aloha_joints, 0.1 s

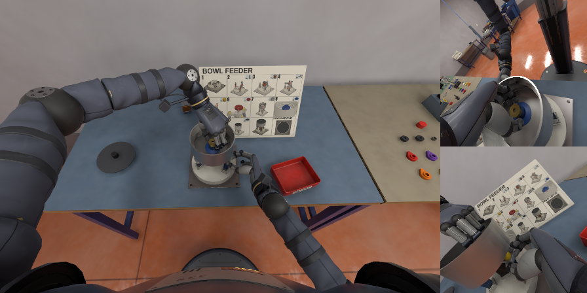R joints -13 16 -26 111 -15 -17 103, 468 -39 106, 46 83 -31, 88 -48 0, 15, tips 15 31 124, 24 60 125, 6 61 125, -10 43 56, -22 42 50. L joints 80 20 -96 71 122 -75 -91, 502 26 165, 0 -1 -100, 69 73 -1, 34, tips 15 -22 124, 24 -71 125, 7 -71 125, -10 -40 66, -22 -39 60. Torso joints 799. Base. Head 0 55. Camera 122 0 680, 57 0 -82, 0 -100 0
[1.398, 0.351, -1.668, 1.238, 2.133, -1.318, -1.580, 0.35, 0.015, -0.022, 0.124, 0.024, -0.071, 0.125, 0.007, -0.071, 0.125, -0.010, -0.040, 0.066, -0.022, -0.039, 0.060, -0.231, 0.278, -0.461, 1.932, -0.265, -0.303, 1.798, 0.15, 0.015, 0.031, 0.124, 0.024, 0.060, 0.125, 0.006, 0.061, 0.125, -0.010, 0.043, 0.056, -0.022, 0.042, 0.050, 0.799, 0.000, 0.000, 0.000, -0.001, 0.959]

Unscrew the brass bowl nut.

[1.403, 0.193, -1.673, 1.040, 2.102, -1.605, -1.952, 0.35, 0.015, -0.022, 0.124, 0.024, -0.071, 0.125, 0.006, -0.070, 0.125, -0.010, -0.040, 0.066, -0.022, -0.039, 0.060, -0.229, 0.280, -0.463, 1.931, -0.263, -0.307, 1.798, 0.00, 0.016, 0.043, 0.120, 0.022, 0.056, 0.123, 0.006, 0.053, 0.121, -0.010, 0.043, 0.056, -0.022, 0.042, 0.051, 0.799, 0.000, 0.000, 0.000, -0.001, 0.958]
